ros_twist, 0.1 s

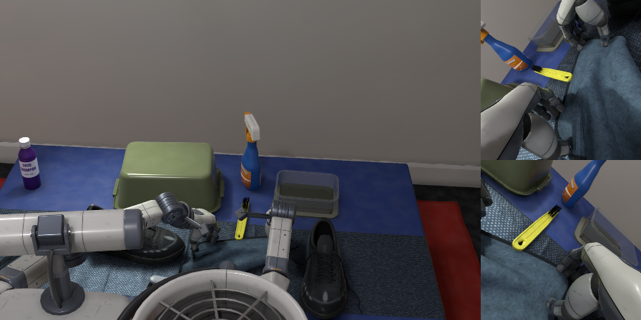R 577 -388 16, 1 0 -100, 100 2 1, 44, tips 15 17 124, 21 76 125, 4 76 125, -12 77 122, -27 79 109. L 551 -206 17, 4 -2 -100, -80 60 -5, 43, tips 16 -18 124, 21 -76 125, 4 -76 125, -12 -77 122, -27 -79 109. Camera -822 -350 1277, 82 3 -58, 6 -100 2

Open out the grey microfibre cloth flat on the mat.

right_twist: {linear: {x: 0.006, y: -0.004, z: 0.008}, angular: {x: 0.00, y: 0.00, z: 0.00}}
right_gripper: {position: 0.038}
right_thumb: {thumb_x: 0.000, thumb_y: 0.029, thumb_z: 0.003}
right_index: {index_x: -0.008, index_y: -0.059, index_z: -0.001}
right_middle: {middle_x: -0.001, middle_y: -0.055, middle_z: -0.003}
right_ring: {ring_x: 0.000, ring_y: -0.056, ring_z: 0.001}
right_little: {little_x: 0.000, little_y: -0.059, little_z: -0.008}
left_twist: {linear: {x: 0.000, y: 0.000, z: 0.000}, angular: {x: 0.00, y: 0.00, z: 0.00}}
left_gripper: {position: 0.044}
left_thumb: {thumb_x: -0.014, thumb_y: -0.102, thumb_z: 0.007}
left_index: {index_x: 0.000, index_y: 0.041, index_z: 0.010}
left_middle: {middle_x: 0.000, middle_y: 0.050, middle_z: -0.005}
left_ring: {ring_x: 0.000, ring_y: 0.054, ring_z: 0.001}
left_little: {little_x: 0.000, little_y: 0.058, little_z: -0.009}
